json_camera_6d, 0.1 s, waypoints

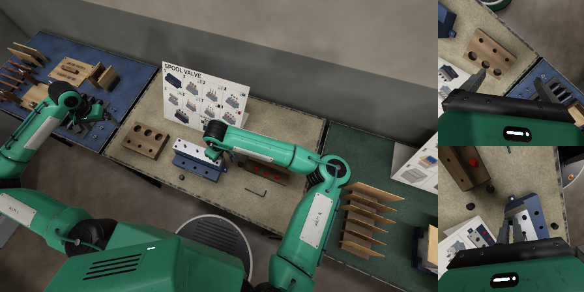R 4 40 862, 7 40 92, -61 74 -27, 9. L -481 -82 846, 7 40 92, -100 9 4, 110. Base. Camera 942, -7 -39 -92
{"right": {"position": [0.004, 0.040, 0.862], "rotation": [0.786, 0.544, -0.293, -0.614, 0.741, -0.273], "gripper": 0.009}, "left": {"position": [-0.481, -0.082, 0.846], "rotation": [0.064, 0.914, -0.400, -0.996, 0.086, 0.038], "gripper": 0.110}, "base": [0.000, 0.000, 0.000]}

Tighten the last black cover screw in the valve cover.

{"right": {"position": [0.003, 0.040, 0.861], "rotation": [0.246, 0.883, -0.401, -0.967, 0.252, -0.037], "gripper": 0.000}, "left": {"position": [-0.481, -0.082, 0.846], "rotation": [0.061, 0.914, -0.400, -0.995, 0.085, 0.043], "gripper": 0.110}, "base": [0.000, 0.000, 0.000]}
